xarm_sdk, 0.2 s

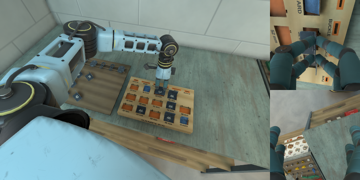R 332 -371 323, 0 0 -100, 0 100 0, 112, tips 19 -66 131, 19 66 131, -19 66 131, -19 -66 131. L 494 156 71, -11 -13 -99, 93 34 -15, 0, tips 18 7 130, 19 -5 131, -19 -6 130, -19 6 130. Base. Head 36 56. Camera 111 41 601, 45 33 -83, 59 -81 0
right.set_servo_cartesian([332.4, -371.2, 322.8, -179.9, -0.1, 180.0])
right.set_gripper_position(850)
right.move_thumb(18.6, -65.9, 131.1)
right.move_index(18.6, 65.7, 131.2)
right.move_middle(-18.6, 65.7, 131.2)
right.move_ring(-18.6, -65.7, 131.2)
left.set_servo_cartesian([493.6, 155.6, 70.6, -171.6, 4.6, 110.8])
left.set_gripper_position(0)
left.move_thumb(18.4, 7.0, 130.3)
left.move_index(18.6, -5.2, 130.9)
left.move_middle(-18.6, -6.1, 130.3)
left.move_ring(-18.6, 6.3, 130.5)
base.move(0.0, 0.0, 0.0)
head.move(36.0, 55.9)

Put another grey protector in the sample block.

right.set_servo_cartesian([332.7, -371.4, 322.6, -179.9, -0.2, 180.0])
right.move_thumb(18.6, -65.8, 131.2)
left.set_servo_cartesian([494.1, 156.4, 68.0, -171.8, 4.8, 110.9])
left.move_thumb(18.4, -4.7, 124.3)
left.move_index(18.6, 14.4, 120.4)
left.move_middle(-18.6, 11.3, 121.2)
left.move_ring(-18.6, -10.6, 121.3)
base.move(0.0, 0.1, 0.0)
